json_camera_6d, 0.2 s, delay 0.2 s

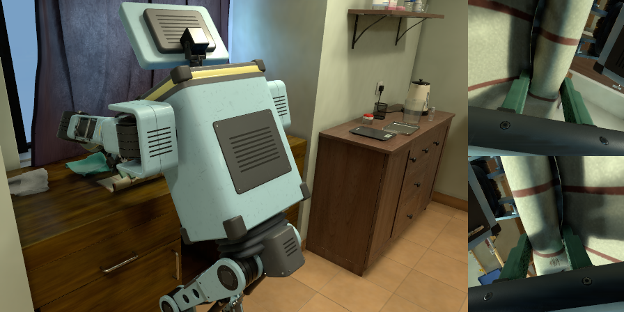R -321 63 1494, 56 77 -30, -46 59 66, 41. L -403 91 1414, 56 77 -30, 46 -59 -66, 40. Base. Camera 1399, 4 -93 -36
{"right": {"position": [-0.321, 0.063, 1.494], "rotation": [-0.685, 0.236, -0.690, -0.461, 0.593, 0.660], "gripper": 0.041}, "left": {"position": [-0.403, 0.091, 1.414], "rotation": [0.689, -0.236, 0.686, 0.456, -0.594, -0.663], "gripper": 0.040}, "base": [0.000, 0.000, 0.000]}

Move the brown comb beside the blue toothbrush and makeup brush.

{"right": {"position": [-0.320, 0.064, 1.492], "rotation": [-0.685, 0.234, -0.690, -0.387, 0.686, 0.616], "gripper": 0.039}, "left": {"position": [-0.401, 0.091, 1.413], "rotation": [0.683, -0.239, 0.690, 0.383, -0.687, -0.617], "gripper": 0.037}, "base": [0.000, 0.000, 0.000]}
